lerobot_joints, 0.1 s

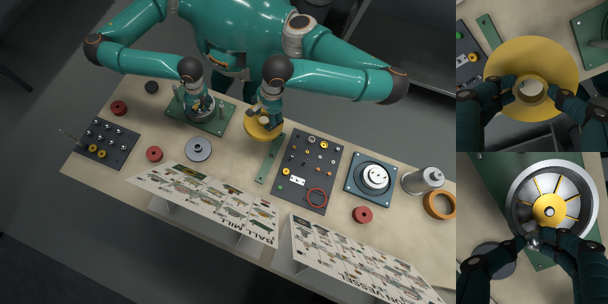R joints 112 42 -67 118 -83 95 123, 370 -9 80, 0 -1 -100, -92 38 0, 16, tips 0 -16 145, 12 18 146, -12 16 146. L joints 116 88 -60 129 -62 99 -48, 361 228 184, 0 0 -100, -50 -87 0, 37, tips 0 27 145, 12 -27 146, -12 -27 146. Torso joints 404. Base. Camera 756 271 917, -31 -13 -94, -39 92 0
{"right_j1.pos": 111.8, "right_j2.pos": 42.0, "right_j3.pos": -66.7, "right_j4.pos": 117.6, "right_j5.pos": -82.9, "right_j6.pos": 95.5, "right_j7.pos": 123.1, "right_grip.pos": 13, "right_thumb_x.pos": 0.0, "right_thumb_y.pos": -16.1, "right_thumb_z.pos": 145.0, "right_index_x.pos": 11.5, "right_index_y.pos": 18.2, "right_index_z.pos": 146.4, "right_middle_x.pos": -11.5, "right_middle_y.pos": 16.0, "right_middle_z.pos": 145.9, "left_j1.pos": 115.5, "left_j2.pos": 87.8, "left_j3.pos": -59.5, "left_j4.pos": 128.9, "left_j5.pos": -62.1, "left_j6.pos": 99.5, "left_j7.pos": -47.9, "left_grip.pos": 29, "left_thumb_x.pos": 0.0, "left_thumb_y.pos": 26.9, "left_thumb_z.pos": 144.8, "left_index_x.pos": 11.5, "left_index_y.pos": -26.6, "left_index_z.pos": 146.1, "left_middle_x.pos": -11.5, "left_middle_y.pos": -26.9, "left_middle_z.pos": 146.1, "t1.pos": 404.4, "forward.pos": 0.0, "left.pos": 0.0, "turn_left.pos": 0.0}

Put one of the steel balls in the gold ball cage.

{"right_j1.pos": 111.3, "right_j2.pos": 42.0, "right_j3.pos": -67.0, "right_j4.pos": 117.7, "right_j5.pos": -83.5, "right_j6.pos": 95.1, "right_j7.pos": 123.0, "right_grip.pos": 1, "right_thumb_x.pos": 0.0, "right_thumb_y.pos": -4.8, "right_thumb_z.pos": 140.6, "right_index_x.pos": 11.5, "right_index_y.pos": 8.1, "right_index_z.pos": 143.1, "right_middle_x.pos": -11.5, "right_middle_y.pos": 8.0, "right_middle_z.pos": 143.0, "left_j1.pos": 115.6, "left_j2.pos": 87.8, "left_j3.pos": -59.5, "left_j4.pos": 128.9, "left_j5.pos": -62.1, "left_j6.pos": 99.6, "left_j7.pos": -47.9, "left_grip.pos": 17, "left_thumb_x.pos": 0.0, "left_thumb_y.pos": 3.5, "left_thumb_z.pos": 136.2, "left_index_x.pos": 11.5, "left_index_y.pos": -7.6, "left_index_z.pos": 140.2, "left_middle_x.pos": -11.5, "left_middle_y.pos": -8.0, "left_middle_z.pos": 140.2, "t1.pos": 404.4, "forward.pos": -0.1, "left.pos": 0.3, "turn_left.pos": 0.0}
